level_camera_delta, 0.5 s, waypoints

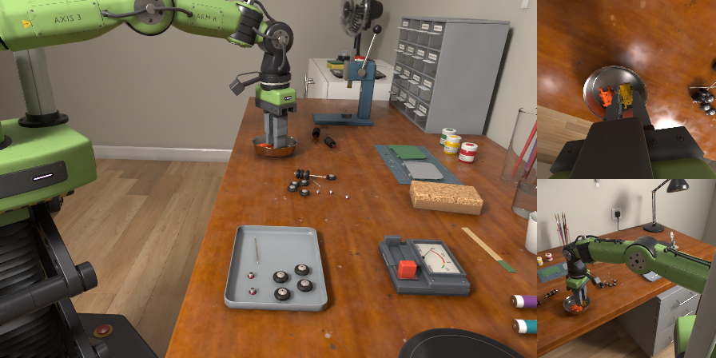R 24 281 852, 5 100 3, 54 0 -84, 22. Camera 319, 1 41 91, 100 -2 0

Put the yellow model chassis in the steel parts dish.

R498422498500500500556
